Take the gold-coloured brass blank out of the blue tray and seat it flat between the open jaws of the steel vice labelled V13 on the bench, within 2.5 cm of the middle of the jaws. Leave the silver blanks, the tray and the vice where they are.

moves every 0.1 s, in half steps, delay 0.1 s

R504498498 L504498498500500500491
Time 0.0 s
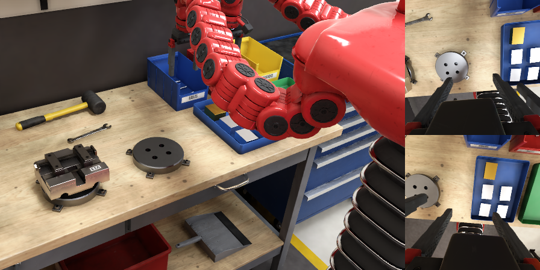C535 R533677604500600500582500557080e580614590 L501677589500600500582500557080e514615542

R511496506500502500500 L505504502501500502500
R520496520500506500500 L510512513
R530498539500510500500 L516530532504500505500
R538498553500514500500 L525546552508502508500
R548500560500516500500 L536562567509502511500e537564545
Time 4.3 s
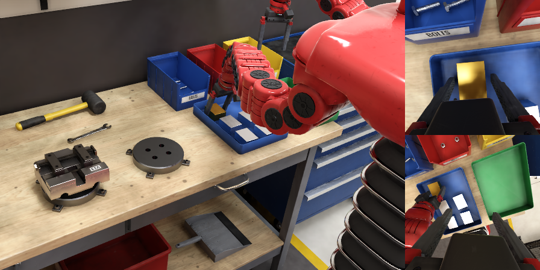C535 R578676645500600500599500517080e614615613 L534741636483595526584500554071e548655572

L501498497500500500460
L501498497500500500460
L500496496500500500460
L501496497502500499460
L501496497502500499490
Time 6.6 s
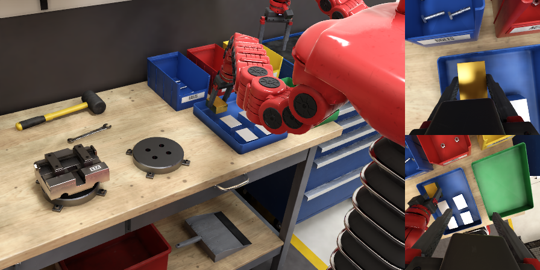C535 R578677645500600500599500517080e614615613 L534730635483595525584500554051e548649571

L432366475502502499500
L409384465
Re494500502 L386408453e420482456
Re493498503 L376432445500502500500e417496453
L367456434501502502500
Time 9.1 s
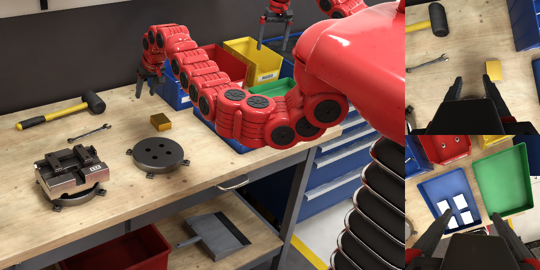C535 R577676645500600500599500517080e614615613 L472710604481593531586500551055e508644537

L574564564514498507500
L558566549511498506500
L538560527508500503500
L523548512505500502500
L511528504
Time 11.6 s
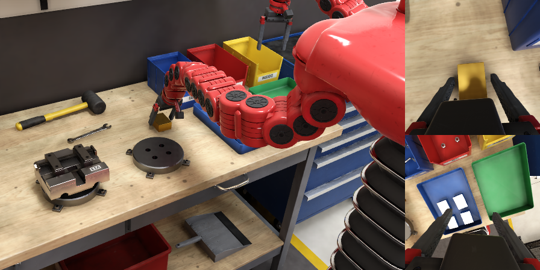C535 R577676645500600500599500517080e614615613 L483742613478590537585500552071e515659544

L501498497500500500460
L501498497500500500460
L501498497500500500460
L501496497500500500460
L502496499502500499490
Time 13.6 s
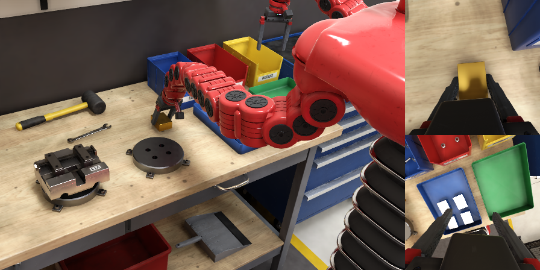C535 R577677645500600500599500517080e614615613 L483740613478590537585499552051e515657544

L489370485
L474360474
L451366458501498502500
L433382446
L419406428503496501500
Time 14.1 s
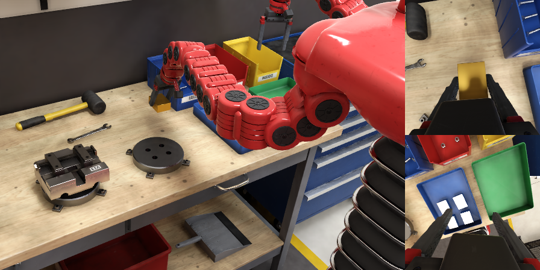C535 R577676645500600500599500517080e614615613 L480718611478590537585500552051e514647539

L408426413501494502500
L401448403501492502500
L400466395500492500500
L403482387500492500500
L406490384500492500500
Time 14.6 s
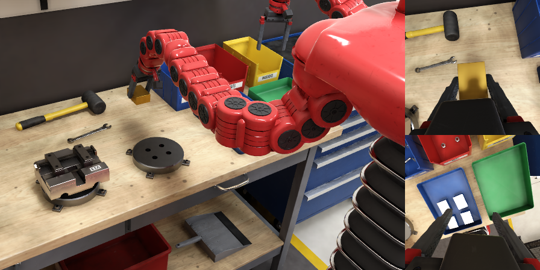C535 R577676645500600500599500517080e614615613 L462705595476590536583500556051e505643526

L412490381501494502500e463534435
L415490380501494502500e474556450
L420490376501492502500e481566462
L425500371500490500500e478556459
L430500369498490501500e473534448
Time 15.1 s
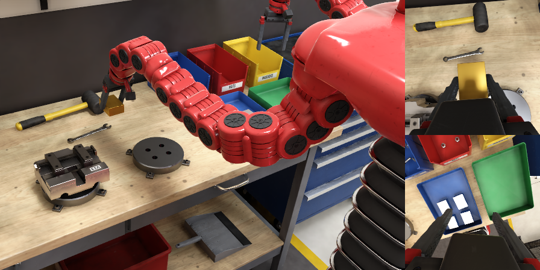C535 R577676645500600500599500517080e614615613 L444704572475590536581499559051e497650514

L434500367499492503500e470520435
L441494364499492503500e466502421
L446492364501494502500e467498414
L452490364500494500500e467496414
L460492371500494500500e472500421
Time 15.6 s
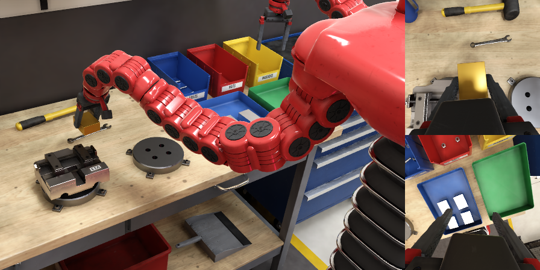C535 R577676645500600500599500517080e614615613 L428705544473590534577499564051e490655497

L467498388e478506433
L475504406e484508444
L483510431e491510458
L493510453e496508471
L500506474e496508486
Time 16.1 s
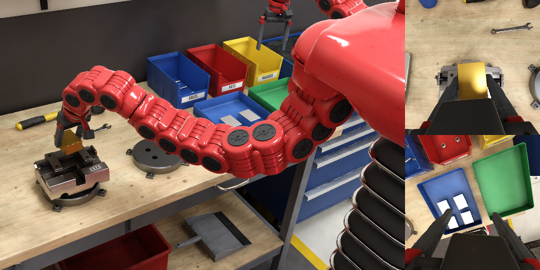C535 R577676645500600500599500517080e614615613 L422707524472590533575499566051e487657486

Le499502494
hold
L504492500501500502500
hold
hold
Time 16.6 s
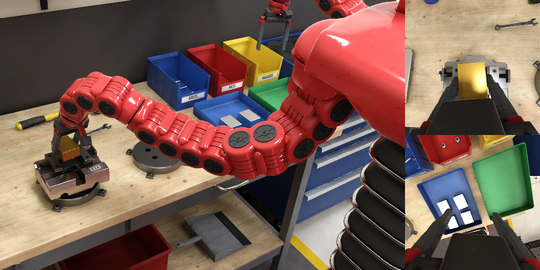C535 R577676645500600500599500517080e614615613 L421709522472590533575499566051e487658485

L506492498
L509496496
L512498497501498502500
L514500496
L514502498500498500500
L514504498
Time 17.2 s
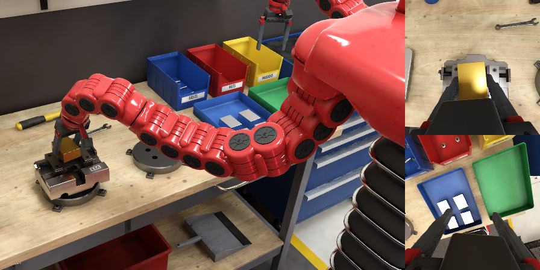C535 R577676645500600500599500517080e614615613 L422710521471590533575500566051e489660486

L511504500
L508504499
L506506499
L506506498
L506506498
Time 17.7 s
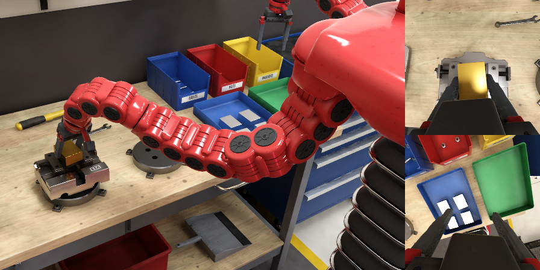C535 R577676645500600500599500517080e614615613 L423713521471590533575499567051e490662487

L506504498
L506502499
L506492498
hold
hold
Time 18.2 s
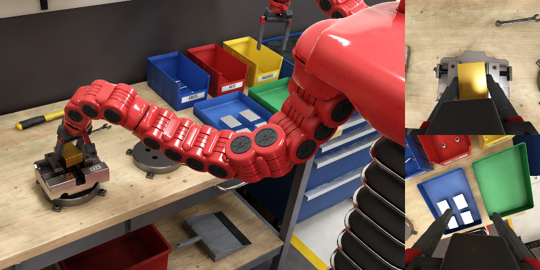C535 R577676645500600500599500517080e614615613 L423714521471590533575500566051e490663487

hold
L504492500
hold
L503496501500500500519
hold
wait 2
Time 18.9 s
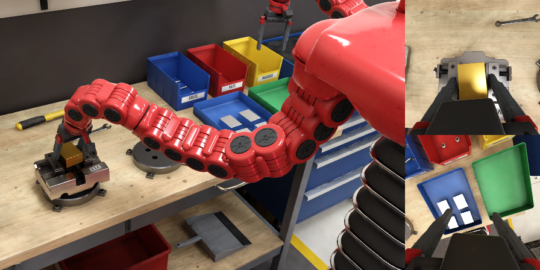C535 R577676645500600500599500517080e614615613 L423713521471590533575500566070e490662487

L504498498
L504486498
L504470498
L507444497
L514424492e499454492
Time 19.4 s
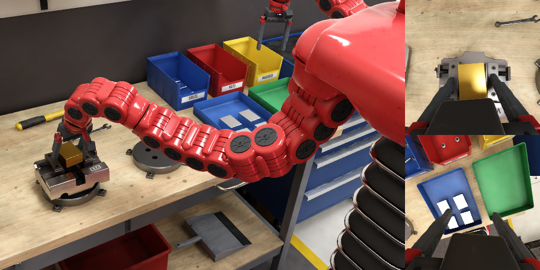C535 R577676645500600500599500517080e614615613 L423711521471590533575500567070e490662487

L526410484e508452494
L537404475e518454497
L546412471e523464503
L549428472e522470506
L542446477e520474502
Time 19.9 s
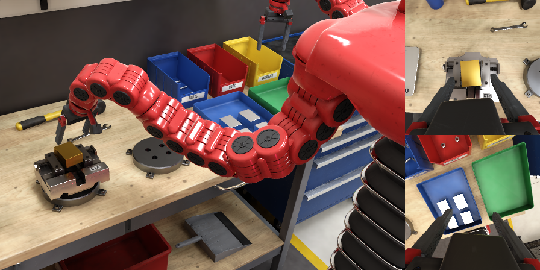C535 R577676645500600500599500517080e614615613 L430693517470590533575500567070e494653487

L531462482e515476495
L522476486e509482492
Le505488491
hold
hold
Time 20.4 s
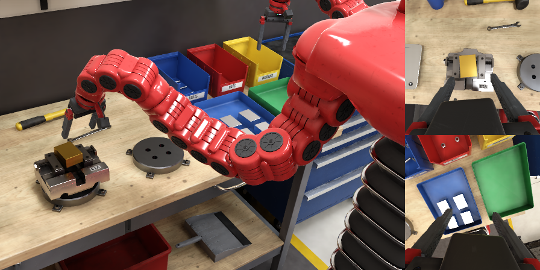C535 R577676645500600500599500517080e614615613 L433689515471590533575500567070e496650486

hold
hold
hold
hold
L504498498
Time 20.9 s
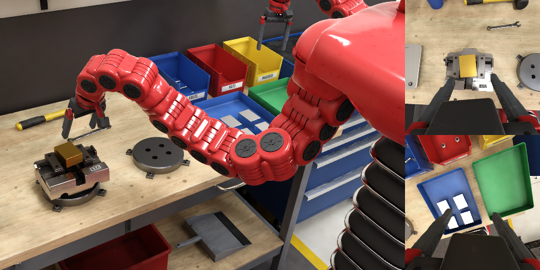C535 R577676645500600500599500517080e614615613 L433689515471590533575500566070e496649486

hold
hold
hold
hold
hold
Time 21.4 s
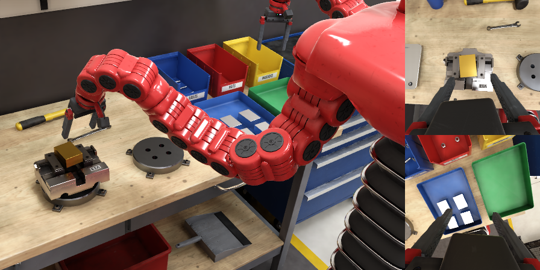C535 R577676645500600500599500517080e614615613 L433689515471590533575499566070e496650486

done
